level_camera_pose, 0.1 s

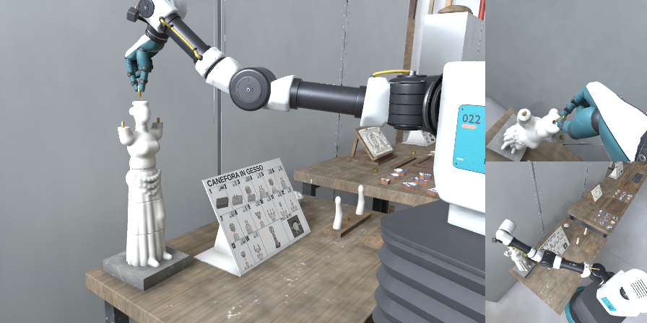R -279 44 1084, 0 100 0, -83 0 56, 0, tips 16 38 125, 16 56 126, 7 45 63, -10 43 56, -22 41 51. Base. Camera 585, 0 22 97, 100 -1 0
R430511521500600500417500556000t500500500i500500500m500500500r500500500l500500500 B500500500

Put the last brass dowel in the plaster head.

R430512521t502510497i502489496m500500501
